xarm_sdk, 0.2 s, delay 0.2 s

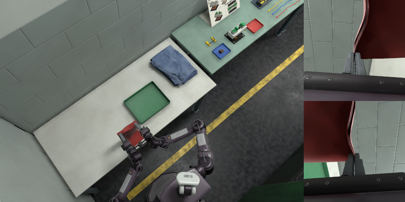R 624 -60 346, 98 8 -15, 15 2 99, 3. L 625 80 353, 99 -6 -15, -15 1 -99, 3. Base. Camera 145 190 2206, 28 -23 -93, -62 -78 1
right.set_servo_cartesian([623.6, -59.7, 346.2, 98.8, 0.1, 94.7])
right.set_gripper_position(21)
left.set_servo_cartesian([624.7, 80.0, 353.4, -98.8, -0.1, -93.3])
left.set_gripper_position(23)
base.move(0.0, 0.0, 0.0)

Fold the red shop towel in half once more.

right.set_servo_cartesian([658.5, -65.0, 311.1, 101.7, -0.3, 95.1])
left.set_servo_cartesian([657.4, 75.8, 318.8, -101.7, 0.0, -93.2])
left.set_gripper_position(46)
base.move(-0.1, 0.1, 0.0)
